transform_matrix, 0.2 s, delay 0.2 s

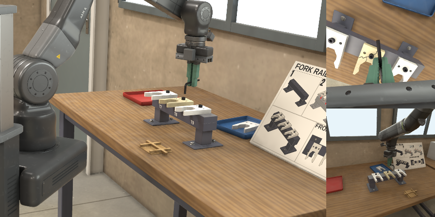R 492 -344 174, 0 0 -100, -25 -97 0, 5. Base. Camera -1190 -716 529, 93 26 -25, 28 -96 6
matrix: 0.968 -0.251 -0.001 0.492 -0.251 -0.968 -0.004 -0.344 0.000 0.004 -1.000 0.174; gripper: 0.005
base: 0.000 0.000 0.000

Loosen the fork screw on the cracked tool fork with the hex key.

matrix: 0.856 -0.516 -0.001 0.515 -0.516 -0.856 0.002 -0.345 -0.002 -0.001 -1.000 0.171; gripper: 0.000
